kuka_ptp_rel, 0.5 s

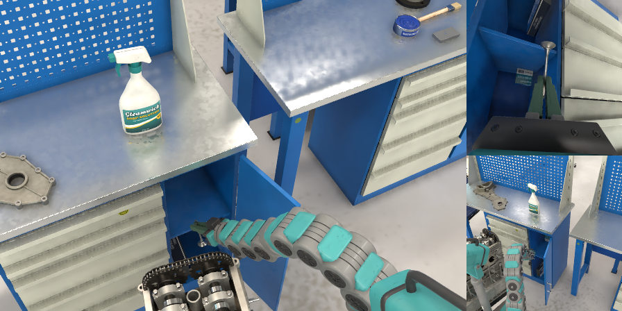R joints -21 8 -4 32 -3 -8 12, 651 240 548, 74 27 -62, -34 94 1, 4. Torso joints 215. Camera -192 603 2029, 55 -31 -78, -46 -89 3

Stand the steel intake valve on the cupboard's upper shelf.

PTP_REL {A1 1.37, A2 2.08, A3 -2.93, A4 -0.80, A5 2.23, A6 -2.89, A7 3.21}
GRIP(0.0)
